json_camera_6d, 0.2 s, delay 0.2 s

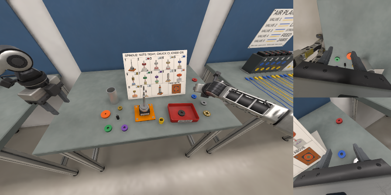R 352 -52 637, 21 -8 97, 96 20 -19, 68. L -371 36 422, 0 69 72, 10 -72 69, 58. Base. Head 0 46. Camera 509, 0 -70 -72
{"right": {"position": [0.352, -0.052, 0.637], "rotation": [0.178, -0.977, -0.117, 0.961, 0.198, -0.192], "gripper": 0.068}, "left": {"position": [-0.371, 0.036, 0.422], "rotation": [-0.995, -0.075, 0.068, 0.101, -0.715, 0.691], "gripper": 0.058}, "base": [0.000, 0.000, 0.000], "head": [-0.001, 0.802]}

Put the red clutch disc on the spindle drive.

{"right": {"position": [0.411, -0.083, 0.694], "rotation": [0.201, -0.971, -0.129, 0.951, 0.225, -0.212], "gripper": 0.068}, "left": {"position": [-0.371, 0.037, 0.422], "rotation": [-0.995, -0.074, 0.068, 0.101, -0.715, 0.692], "gripper": 0.058}, "base": [0.000, 0.000, 0.000], "head": [-0.002, 0.801]}
